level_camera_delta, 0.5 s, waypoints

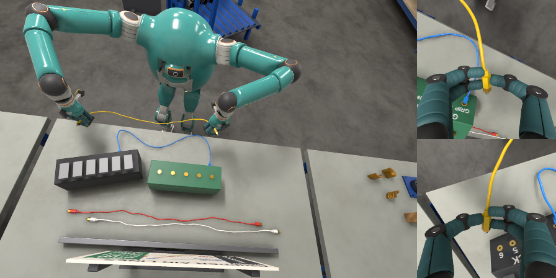R -411 817 448, 0 100 1, 96 0 -27, 7, tips 0 -13 128, 12 10 130, -12 12 130. L 167 801 447, 0 100 3, 94 -2 33, 7, tips 0 13 128, 12 -10 130, -12 -12 130. Base. Camera 924, 15 88 45, 99 -17 0

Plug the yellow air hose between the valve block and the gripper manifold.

R483510432500458500493t500516489i500486492m500486492 L404511433500541502493t500483489i500515491m500515491
